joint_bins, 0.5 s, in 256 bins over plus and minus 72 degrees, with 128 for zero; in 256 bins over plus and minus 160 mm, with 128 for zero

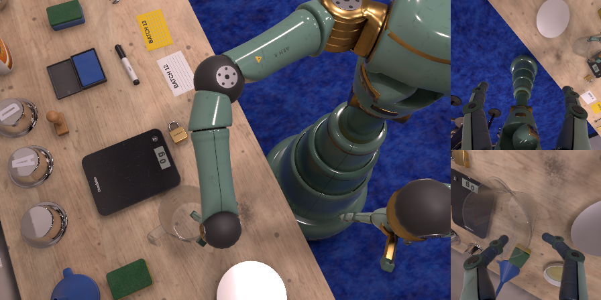R joints 106 40 -123 74 -83 81 138, 460 -276 165, -8 -25 -97, 28 92 -26, 39, tips 0 -26 96, 0 24 96. L joints 111 9 -72 70 -78 115 -23, 399 -10 405, 0 0 -100, 0 -100 0, 83, tips 0 50 96, 0 -49 97. Torso joints 505. Camera 563 -187 1050, -29 -12 -95, -36 93 -1

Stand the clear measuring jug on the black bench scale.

114 125 127 121 124 117 129 44 128 138 126 128 116 124 128 128 128 128 128 128 128 255 128 128 128 128 128 128 128
